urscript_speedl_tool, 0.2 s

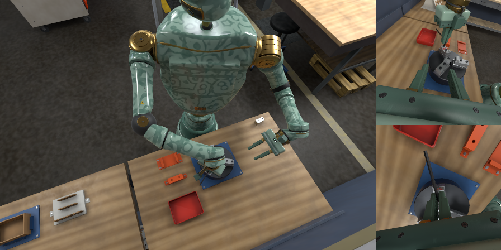R 93 899 211, 0 100 -1, -84 0 54, 4. L 293 833 274, -80 49 -33, -38 1 93, 42. Base. Camera 1029, -1 89 45, 100 1 0

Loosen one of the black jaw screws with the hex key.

speedl(in_tool([-0.002, -0.010, 0.001, 0.01, -0.02, -1.04]), a=5) # right
rq_move(255) # right
speedl(in_tool([0.000, 0.000, 0.000, 0.00, 0.00, 0.00]), a=5) # left
rq_move(159) # left
set_base([0.000, 0.000, 0.00])
